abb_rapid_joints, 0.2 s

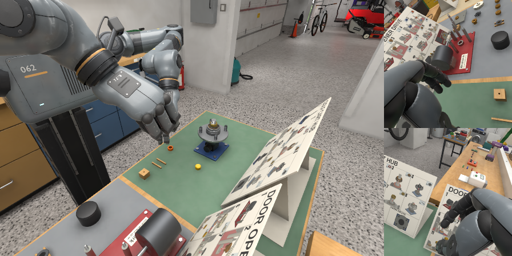R joints 106 61 -87 91 -83 53 -121, 597 9 336, -4 37 -93, 100 8 -1, 9, tips 17 28 124, 25 64 125, 6 44 75, -13 40 66. L joints 35 90 -36 144 79 -51 18, 445 147 177, -1 1 -100, -64 77 1, 76, tips 17 0 124, 28 -93 125, 6 -93 124, -13 -40 67. Torso joints 685. Camera 843 -200 554, -52 64 -57, 78 63 0
T_ROB_R: MoveAbsJ [106.3,61.3,-86.5,91.0,-82.8,52.7,-121.1], vmax, fine, tool0;
T_ROB_R: g_MoveTo 9.3;
T_ROB_R: Set_thumb [16.7,28.1,123.8];
T_ROB_R: Set_index [25.0,64.0,124.9];
T_ROB_R: Set_middle [5.6,43.8,75.0];
T_ROB_R: Set_ring [-13.1,40.3,66.4];
T_ROB_L: MoveAbsJ [35.3,90.1,-36.4,143.8,79.4,-50.6,17.6], vmax, fine, tool0;
T_ROB_L: g_MoveTo 76.1;
T_ROB_L: Set_thumb [16.9,-0.4,123.7];
T_ROB_L: Set_index [27.8,-93.1,124.7];
T_ROB_L: Set_middle [5.6,-93.0,124.4];
T_ROB_L: Set_ring [-13.1,-40.4,67.0];
Set_torso [685.2];

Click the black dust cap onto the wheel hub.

T_ROB_R: MoveAbsJ [106.8,61.8,-87.0,90.5,-81.8,52.9,-123.1], vmax, fine, tool0;
T_ROB_R: g_MoveTo 9.2;
T_ROB_R: Set_thumb [17.1,27.4,123.9];
T_ROB_R: Set_index [25.5,64.5,124.6];
T_ROB_R: Set_middle [5.6,44.0,74.4];
T_ROB_R: Set_ring [-13.2,40.3,66.5];
T_ROB_L: MoveAbsJ [25.0,76.3,-25.9,143.8,70.4,-63.0,19.8], vmax, fine, tool0;
T_ROB_L: g_MoveTo 76.3;
T_ROB_L: Set_thumb [17.0,-0.2,123.1];
T_ROB_L: Set_index [27.8,-93.6,124.7];
T_ROB_L: Set_middle [5.6,-93.6,124.4];
T_ROB_L: Set_ring [-13.1,-40.4,67.1];
